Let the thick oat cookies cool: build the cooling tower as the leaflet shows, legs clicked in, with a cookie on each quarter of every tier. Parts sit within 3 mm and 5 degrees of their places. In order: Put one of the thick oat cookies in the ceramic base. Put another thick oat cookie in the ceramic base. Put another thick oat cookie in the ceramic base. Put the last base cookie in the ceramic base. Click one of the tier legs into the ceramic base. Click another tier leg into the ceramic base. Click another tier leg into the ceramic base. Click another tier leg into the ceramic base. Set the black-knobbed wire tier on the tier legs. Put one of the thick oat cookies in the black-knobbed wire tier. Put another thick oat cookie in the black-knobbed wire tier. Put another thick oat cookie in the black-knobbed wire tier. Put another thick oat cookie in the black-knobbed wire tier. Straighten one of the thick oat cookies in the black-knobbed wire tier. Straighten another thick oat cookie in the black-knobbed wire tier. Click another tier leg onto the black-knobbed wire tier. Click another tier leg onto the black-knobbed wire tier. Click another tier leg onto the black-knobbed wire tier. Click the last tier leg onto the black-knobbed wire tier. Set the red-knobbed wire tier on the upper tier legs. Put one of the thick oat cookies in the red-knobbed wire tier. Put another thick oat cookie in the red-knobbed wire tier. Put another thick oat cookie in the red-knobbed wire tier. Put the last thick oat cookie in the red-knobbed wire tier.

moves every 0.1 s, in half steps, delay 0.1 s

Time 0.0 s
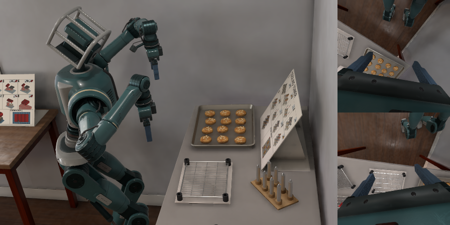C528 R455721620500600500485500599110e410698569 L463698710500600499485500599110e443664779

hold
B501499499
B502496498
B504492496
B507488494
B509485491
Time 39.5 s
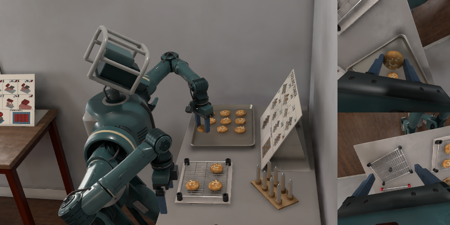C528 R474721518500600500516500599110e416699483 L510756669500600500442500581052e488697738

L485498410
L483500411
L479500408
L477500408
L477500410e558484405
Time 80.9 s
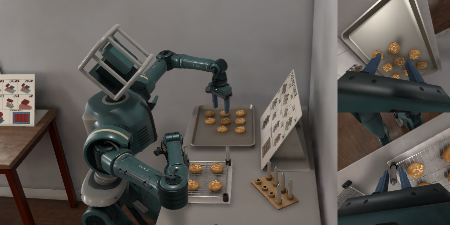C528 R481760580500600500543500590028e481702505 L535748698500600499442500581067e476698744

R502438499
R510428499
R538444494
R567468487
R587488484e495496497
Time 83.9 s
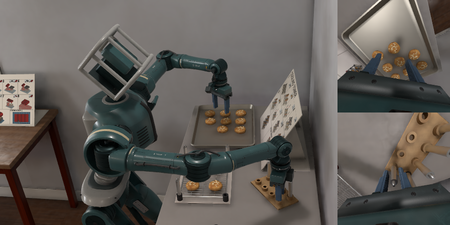C528 R572767562500600500543500590028e501707539 L535748698500600499442500581067e476698744

R500500500500500500472
hold
hold
hold
hold
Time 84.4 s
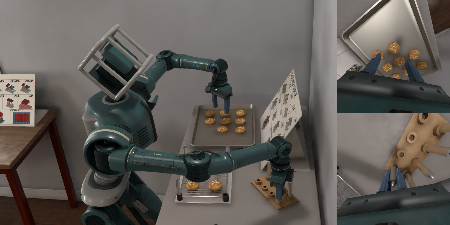C528 R572767562500600500543500590014e501707539 L535748698500600499442500581067e476698744

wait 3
R500494500
R500486500
R498470501
R499456502
R498440501
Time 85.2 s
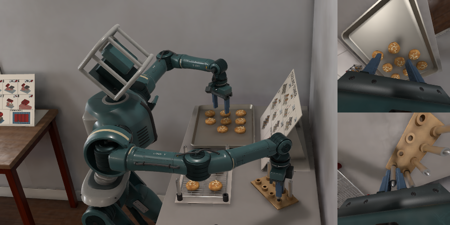C528 R572760562501600500543500590014e500704538 L535748698500600499442500581067e476698744

R492430502
R469436506
R441454511
R419480515
R408498518e465492431
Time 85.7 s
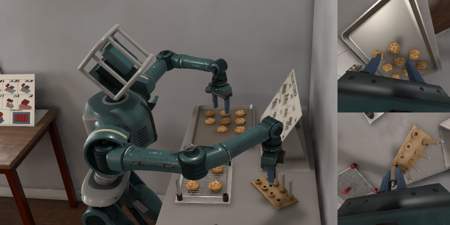C528 R560747564501600500543500590014e496697526 L535748698500600499442500581067e476698744

R406504520
R410502519
R414502518
R418504517
R427506515
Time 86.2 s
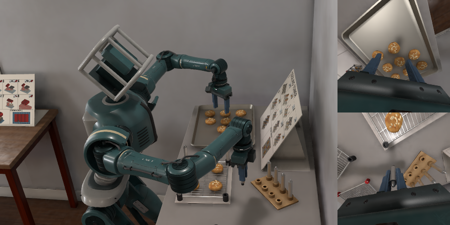C528 R536747570501600500543500590014e487696513 L535748698500600499442500581067e476698744

R438510514
R452520513
R468530511
R483534505
R492530502
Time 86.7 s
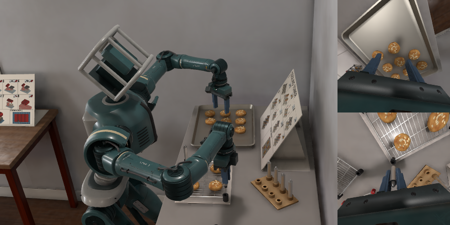C528 R525753572500600500543500590014e484699509 L535748698500600499442500581067e476698744

R498522501
R501512502
R501506502
R500502500
hold
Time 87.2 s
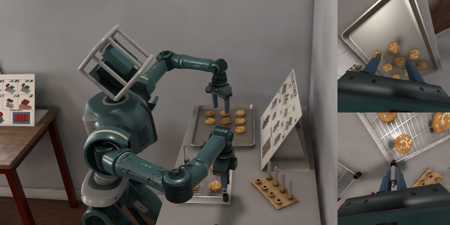C528 R524757573500600500543500590014e484701509 L535748698500600499442500581067e476698744

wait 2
R500502500
R500506500
R500510500
R501510502
R501510502
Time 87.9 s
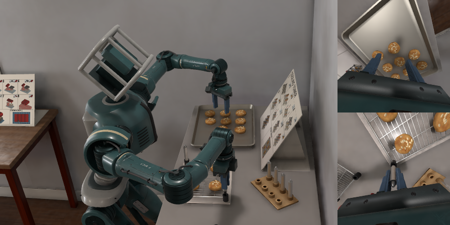C528 R524758573500600500543500590014e485702509 L535748698500600499442500581067e476698744

R500512500
R500512500
R500510500
R500510500
R500510500
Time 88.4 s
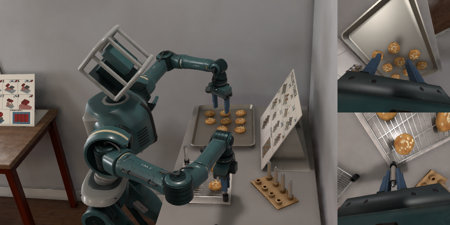C528 R525761573500600500543500590014e485703509 L535748698500600499442500581067e476698744

R498510501
R498510501
R498510501
R499510502
R499510502
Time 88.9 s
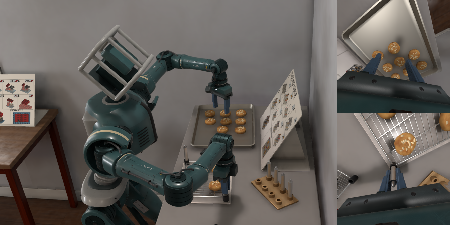C528 R525764573500600500543500590014e485704509 L535748698500600499442500581067e476698744

R499514502
R499518502
R499522502
hold
R500502500
hold
